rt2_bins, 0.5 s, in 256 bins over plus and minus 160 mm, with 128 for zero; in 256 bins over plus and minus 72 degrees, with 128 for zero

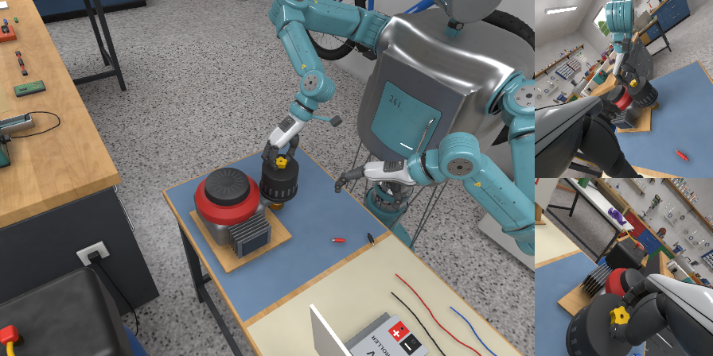R 530 -80 204, 0 -1 -100, 100 -3 0, 26, tips 14 26 124, 21 67 125, 4 66 125. L 461 161 253, 6 -8 -99, -59 80 -10, 96, tips 15 21 118, 21 -115 119, 4 -116 120. Base. Camera 965 438 846, -42 -55 -72, -82 57 4

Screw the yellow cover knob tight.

0 128 127 128 128 127 26 224 128 127 128 129 130 128 128 129 128 128 128 128 128 128 128 0 128 128 128 128 128 128 128 128 128 128 128 128
